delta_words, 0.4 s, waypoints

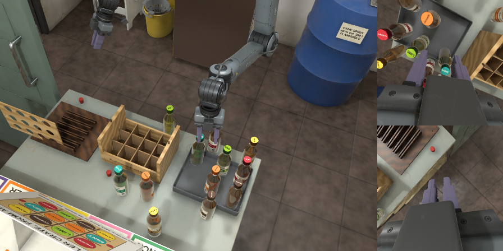R -329 1009 1167, -34 92 -21, -52 0 85, 15. L 129 1006 701, 4 98 -17, -99 6 13, 46. Base. Camera 2134, 5 80 60, 100 -6 0

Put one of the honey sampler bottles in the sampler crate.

R right 0 tipaway 0 L right 110 down 27 away 36 tipnear 6 ccw 26 close 1 B500500500
